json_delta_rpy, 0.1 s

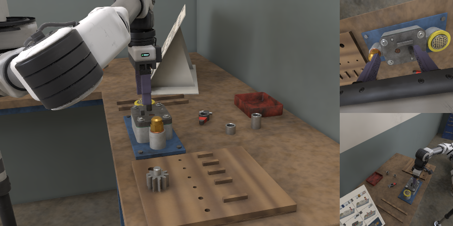R 524 -13 119, 0 1 -100, 0 100 1, 71. Base. Camera 400 -822 383, 21 91 -36, 97 -24 -3

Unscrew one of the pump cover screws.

{"arm": {"position": {"x": -3.0, "y": -6.0, "z": -5.2}, "grip": 0.34}}
